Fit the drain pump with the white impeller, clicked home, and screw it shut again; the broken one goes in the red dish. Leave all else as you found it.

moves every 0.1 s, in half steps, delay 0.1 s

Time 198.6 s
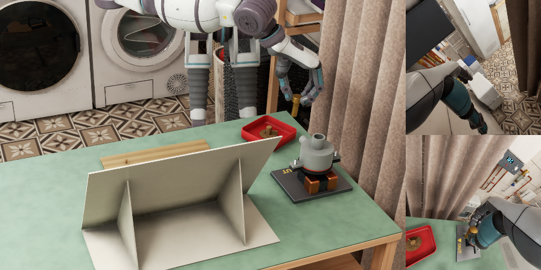C533 R568706621500600501600500490016t522542652i533579654m508578654e448657682 L741711694500600500489500599119t521513652i530370654m506370654e678716790

R599492442498460500500e675494479
R586506451498462500500e668492492
R573514460498468502500e659488503
R554524470496476502500e632488510
R530560485e579514511
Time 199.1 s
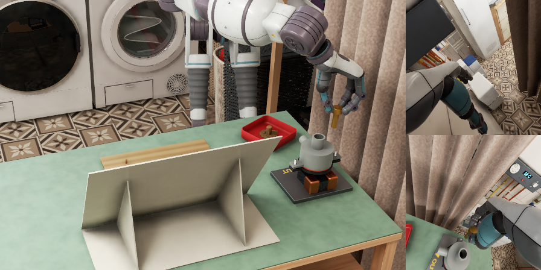C533 R593706607501600501596499526016t522542652i533579654m508578654e491656678 L741711694500600500489500599119t521513652i530370654m506370654e678716790

R507584495e527534507
R494574499498500502500
R494544497
hold
R500506502
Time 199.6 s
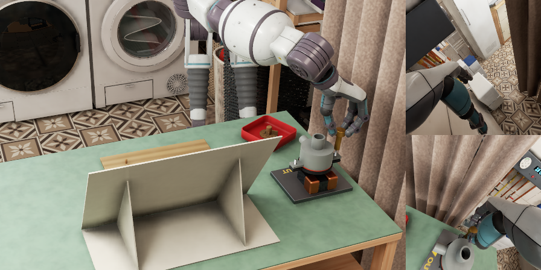C533 R594721606500600500595500530016t522542652i533579654m508578654e502661680 L740711694500600500489500599119t521513652i530370654m506370654e678716790

R502500502
hold
R500502500
R500502504
R501502506
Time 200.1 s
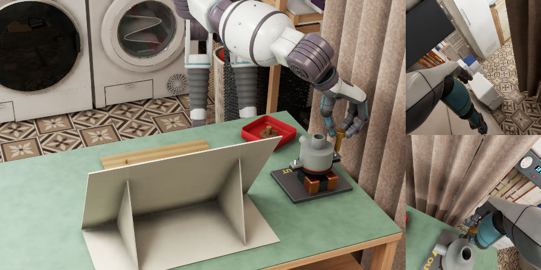C533 R595721606500600500595500530016t522542652i533579654m508578654e502662680 L741711694500600500489500599119t521513652i530370654m506370654e678716790

R501504506
hold
R500504500
hold
R502504500
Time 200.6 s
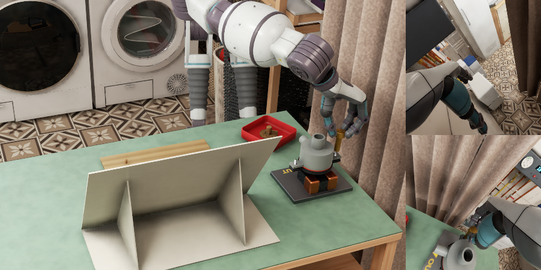C533 R595722607500600500595500530016t522542652i533579654m508578654e501662680 L741711694500600500489500599119t521513652i530370654m506370654e678716790

R500502502
R498504502
hold
R498504498
R500502496
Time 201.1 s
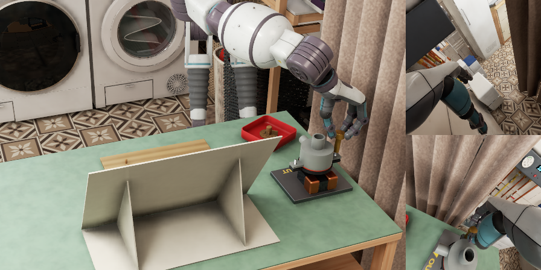C533 R595723607500600500595500530016t522542652i533579654m508578654e500663680 L741711694500600500489500599119t521513652i530370654m506370654e678716790

R502504498t501521493
R504502498
R502502500
R502502502
R500504504
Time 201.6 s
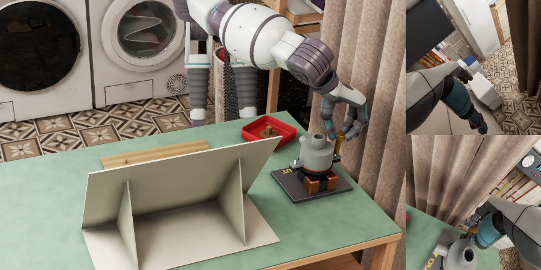C533 R595724607500600500595500530016t522542652i533579654m508578654e502663681 L741711694500600500489500599119t521513652i530370654m506370654e678716790

R498504502
R498504500
hold
R500502498
R504502500t501524491
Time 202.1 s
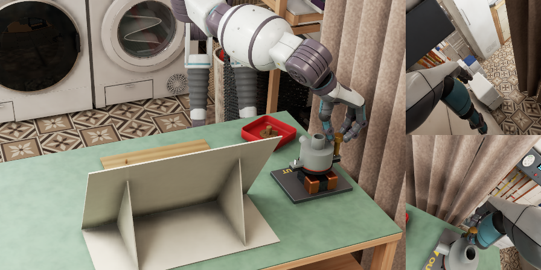C533 R594725607500600500596500530016t522540653i533577654m508577653e500664681 L740711694500600500489500599119t521513652i530370654m506370654e678716790

hold
hold
R502502500500530500500
R502500500500560500500
R500500500500572500500
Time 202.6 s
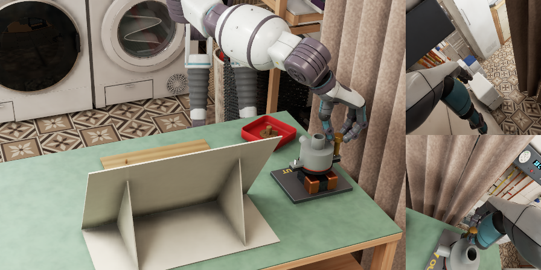C533 R594725607499600500599501517016t522540652i533577654m508577653e497665680 L741711694500600500489500599119t521513652i530370654m506370654e678716790

R500500500500570498500e414488493
R502500500498570498500
R502500500498568498500
R502500500500566498500e466488498
R502502500500566498500e481518504
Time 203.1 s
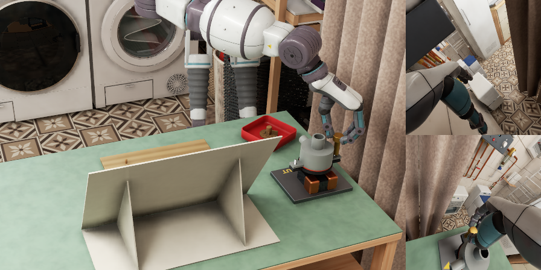C533 R594725607500600500590500456016t522540652i533577654m508577653e477662679 L741711694500600500489500599119t521513652i530370654m506370654e678716790

R502502500500570500500e497550510
R502502500500576500500e513560511
R502502498500584500500
R502502498498592502500
R502502498500598504500
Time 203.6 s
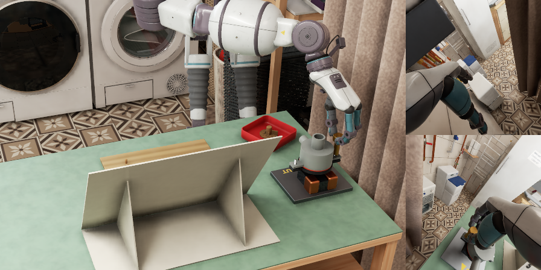C533 R595725608502600501544500410016t521541652i533577654m508577653e477670680 L740711694500600500489500599119t521513652i530370654m506370654e678716790

R502502498500594504500
R502502498500578504500t501519494i499493498m500493497e578498505
R500500498500524504500t501507498i500498499m500497499
R498498498500466504500t501500500i500501500m500499500
R496498498502422502500t501499500m500501500e432494495
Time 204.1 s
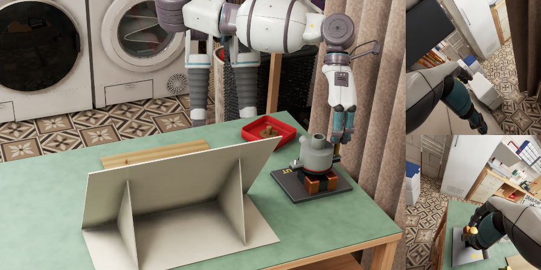C533 R595725608501600500489500401017t520540652i534577654m508578654e491671681 L741711694500600500489500599119t521513652i530370654m506370654e678716790

R496498498502402500500i500501500e422482494
R496500498502402500500t500500499i500501500m500501500e434480495
R496500500500412498500t499500499i500502500m500502500
R498500498502420498500
R498500498502426498500i500501500
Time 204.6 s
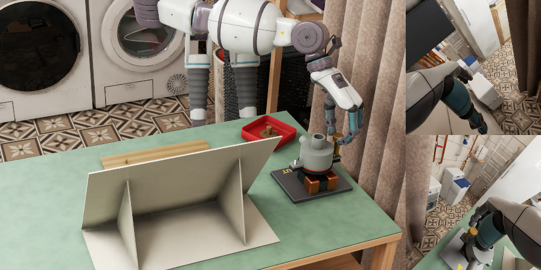C533 R595725608499600499565500424022t522537652i534580654m508580654e476668680 L741711694500600500489500599119t521513652i530370654m506370654e678716790

R498498498502428498500i500499500e508500501
R496502498502428498500t500501500i500499500m500499500e520498500
R498498496502428498500
R500502498502428498500t500499500m501500500
R500504500502426500500t500498501i500502501m501500501
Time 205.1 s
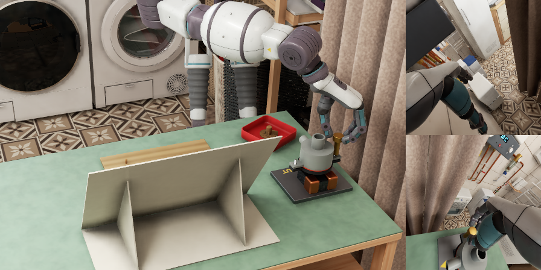C533 R594724607500600499597500477022t521537652i534580654m508580654e479669680 L740711694500600500489500599119t521513652i530370654m506370654e678716790

R502504498502424500500t500502501m501497501
R502502500502434500500
R504502502502484500500t500504501m500495500e530488501
R502500502502538502500t500503499i500496499m500498499
R496500502502566500500t502514496i499492498m500495497
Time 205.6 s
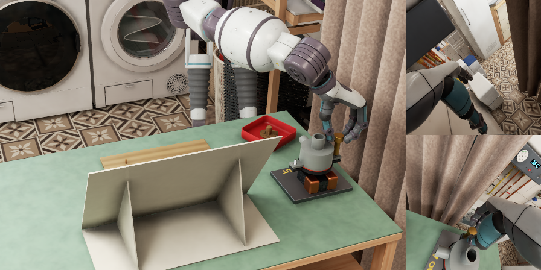C533 R595725606500600500599500516022t521536654i534582655m509576655e496668681 L741711694500600500489500599119t521513652i530370654m506370654e678716790

R497500506500572498500t503523492i498488496m499491495
R499500506500572498500t504524491i498488496m499489495e424490496
R504500504500572498500t504523492i498487496e442494498
R504500504500570498500e463518504
R502498504498570500500
